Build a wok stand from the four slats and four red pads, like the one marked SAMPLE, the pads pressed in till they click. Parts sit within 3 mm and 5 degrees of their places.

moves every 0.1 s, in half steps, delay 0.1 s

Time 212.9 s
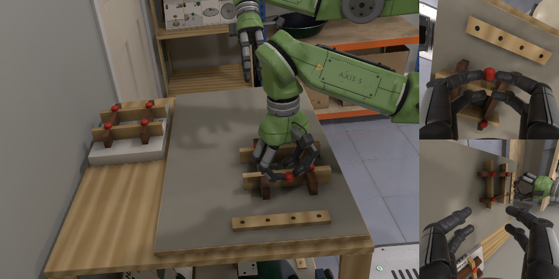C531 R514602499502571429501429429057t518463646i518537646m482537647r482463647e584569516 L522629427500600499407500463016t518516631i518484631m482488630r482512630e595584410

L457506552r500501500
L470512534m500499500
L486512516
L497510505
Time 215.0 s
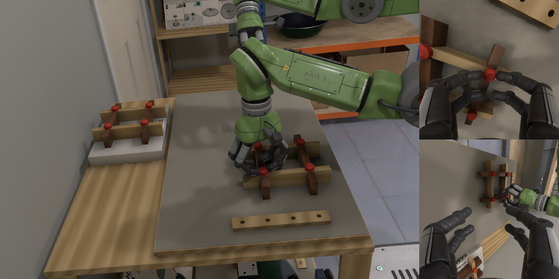C531 R514602499502570429501429430057t518463646i518537646m482537647r482463647e585569516 L512635440500600499407500463016t518517631i518485631m482488630r482512630e585584416

hold
Li500502499
L502498498t500499500i500501500
L502496498t500501500i500499500m500499500r500501500
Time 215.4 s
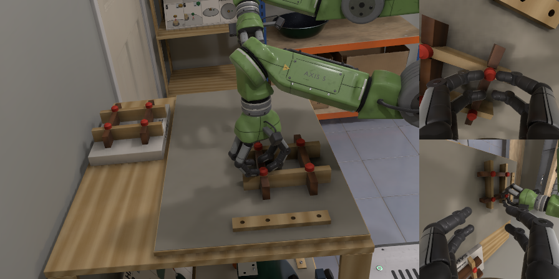C531 R514602499502570429501429430057t518463646i518537646m482537647r482463647e585569516 L512635440500600499407500463016t518517631i518485631m482488630r482512630e584584416

Lt500502500i500499500m500498500r500502500
Lt500502500i500498500m500497500r500503500
L502498500t500503500i500497500m500497500r500503500
L502496500t500505500i500494500m500492500r500508500
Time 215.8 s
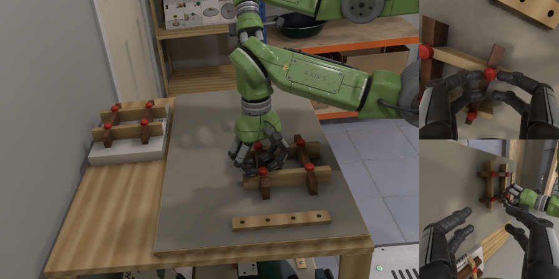C531 R514602499502570429501429430057t518463646i518537646m482537647r482463647e585569516 L512635440500600499407500463020t518519631i518483631m482486630r482514630e584584416

L502486500t500506500i500493499m500490500r500510500
L502478500t500493500i500505500m500503501r500497501
L502478498i500506500m500504501r500496501
L502484498r500495500
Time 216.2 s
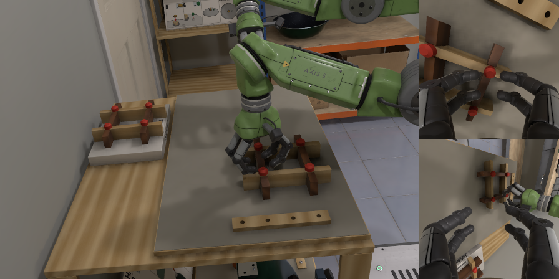C531 R514602499502570429501429430057t518463646i518537646m482537647r482463647e585569516 L512633440500600499407500463028t518522631i518479631m482480630r482521630e584583416

L502492498t500496500i500506500m500505500r500495500
L500500500i500506500m500505500r500495500
L500510500t500498500i500506500m500505500r500495500
L502520498t500497500i500506500m500505500r500495500
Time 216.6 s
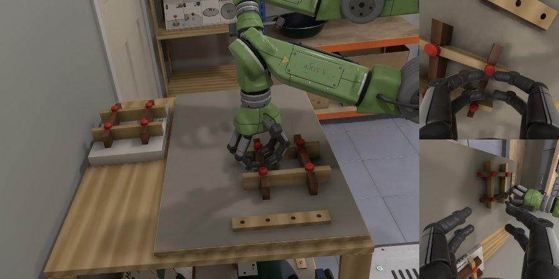C531 R514602499502570429501429430057t518463646i518537646m482537647r482463647e585569516 L512631440500600499407500463009t518513631i518488631m482488631r482513631e584582416

L502524498t500496500i500506500m500505500r500495500
L504522497t500501500i500505500m500505500r500495500
L504524497t500501499i500501500m500501499r500499499
Lt500497498i500504498m500504496r500496496
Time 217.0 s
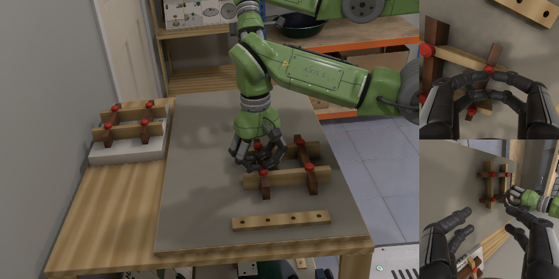C531 R515602499502570429502429430057t518463646i518537646m482537647r482463647e584569516 L511633440499600499407499463003t518512630i518493629m482493631r482507631e584583416

L504520497r500496497
Lm500504498
hold
L508518499
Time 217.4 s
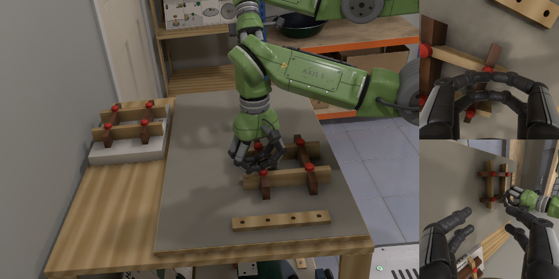C531 R514602499502570429501429430057t518463646i518537646m482537647r482463647e584569516 L511634440500600499407499463000t518510628i518496625m482494629r482506629e584583416

L508520501
hold
hold
L508506499
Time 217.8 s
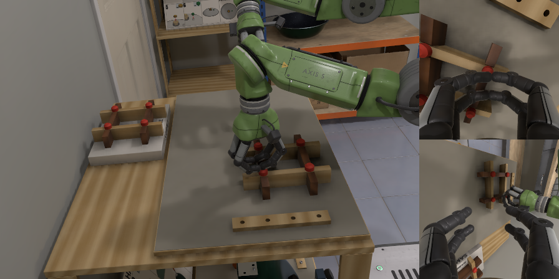C531 R515602499502571429501429430057t518463646i518537646m482537647r482463647e584569516 L511634440499600498407499463000t518510627i518496625m482494629r482506629e583583416

L508492501
L510470501
L514450502t500498501i500500502
L522440501t500506506i500491508m500493506r500506506
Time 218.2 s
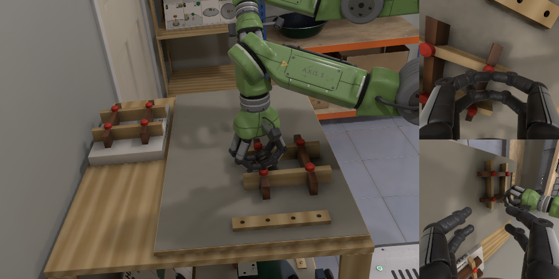C531 R514602499502570429501429430057t518463646i518537646m482537647r482463647e585569516 L512631440500600499407500463000t518509629i518496628m482494629r482506629e584581416

L531444502t500525515i500475515m500473515r500527515
L535450503t500538515i500456516m500456516r500544516
L535456503t500535510i500464510m500462510r500538510
L537456503i500474504m500477503r500523503
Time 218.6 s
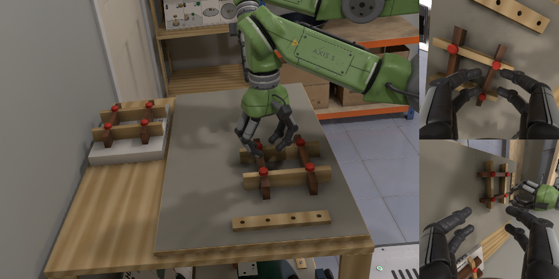C531 R515602499502570429501429430057t518463646i518537646m482537647r482463647e585569516 L518619441499600499407499463060t518540645i518464645m482462646r482538646e589577415

L537456503m500491500r500509500
L537458503i500495500
Re498502500 L535462503e522462497
L527472502
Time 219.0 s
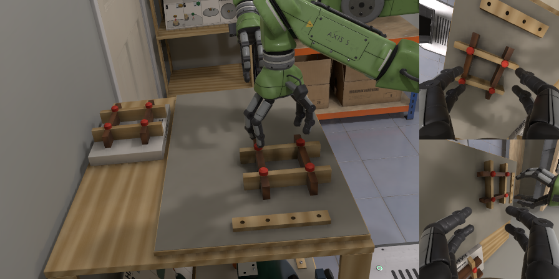C531 R514602499502570429501429430057t518463646i518537646m482537647r482463647e584569516 L524612442499600499407499463090t518553647i518447647m482448647r482552647e593573415

L516480502
hold
L504496499
hold
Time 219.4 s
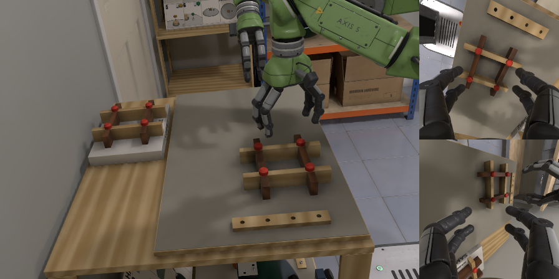C531 R514602499502570429501429430057t518463646i518537646m482537647r482463647e584569516 L528607442500600499407500463090t518553647i518447647m482447647r482553647e596569414

hold
hold
L502498498
hold
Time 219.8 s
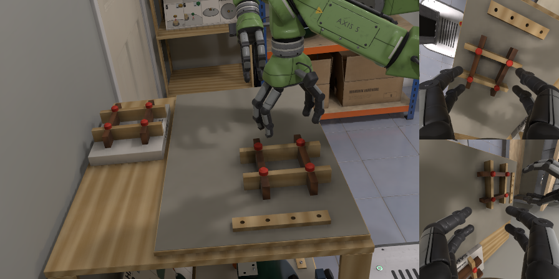C531 R514602499502570429501429430057t518463646i518537646m482537647r482463647e584569516 L528607442500600499407500463090t518553647i518447647m482447647r482553647e596569414

hold
hold
hold
hold
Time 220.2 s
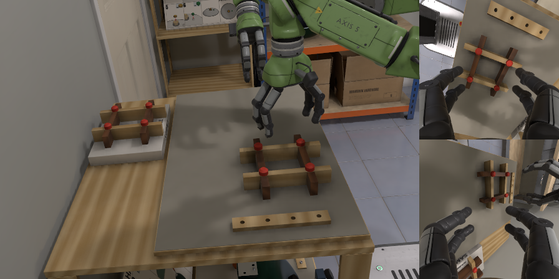C531 R514602499502570429501429430057t518463646i518537646m482537647r482463647e584569516 L528607442500600499407500463090t518553647i518447647m482447647r482553647e596569414

done
